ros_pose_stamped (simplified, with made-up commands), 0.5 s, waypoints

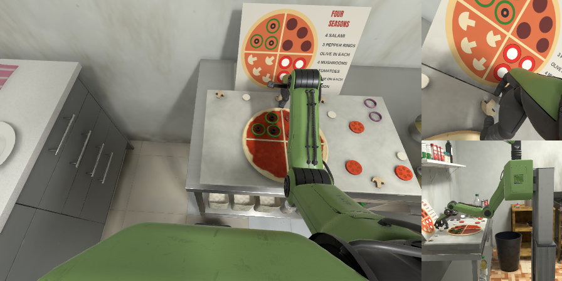R 640 -229 964, -1 0 -100, 98 -20 0, 28, tips 16 17 107, 16 77 108, 7 44 74, -10 40 66. Camera 114 4 1583, 47 3 -88, 7 -100 0
pose: {position: {x: 0.6396, y: -0.2295, z: 0.9639}, orientation: {x: -0.776, y: -0.631, z: 0.002, w: 0.001}}
gripper: {position: 0.0277}
thumb: {thumb_x: 0.0161, thumb_y: 0.0174, thumb_z: 0.1066}
index: {index_x: 0.0162, index_y: 0.0766, index_z: 0.1077}
middle: {middle_x: 0.0066, middle_y: 0.0436, middle_z: 0.0739}
ring: {ring_x: -0.0098, ring_y: 0.0404, ring_z: 0.0656}

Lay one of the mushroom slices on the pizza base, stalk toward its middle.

pose: {position: {x: 0.6403, y: -0.2286, z: 0.9540}, orientation: {x: -0.776, y: -0.631, z: -0.001, w: 0.000}}
gripper: {position: 0.0280}
thumb: {thumb_x: 0.0160, thumb_y: 0.0175, thumb_z: 0.1065}
index: {index_x: 0.0161, index_y: 0.0762, index_z: 0.1077}
middle: {middle_x: 0.0066, middle_y: 0.0436, middle_z: 0.0740}
ring: {ring_x: -0.0098, ring_y: 0.0404, ring_z: 0.0657}
